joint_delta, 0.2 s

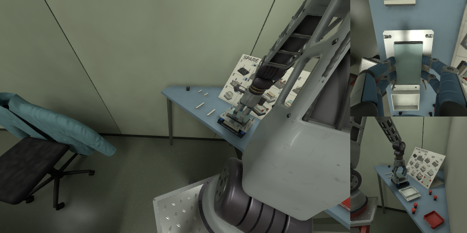R joints 44 18 127 3 34 19, 609 -291 88, 3 1 -100, 42 -91 0, 51, tips 19 -33 147, 18 34 147, -18 34 146, -18 -34 147. Torso joints 355. Base. Camera 307 165 527, 66 -21 -73, -30 -95 0

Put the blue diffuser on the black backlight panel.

R500502502497497503486t500509498i500486497m500487497r500513497
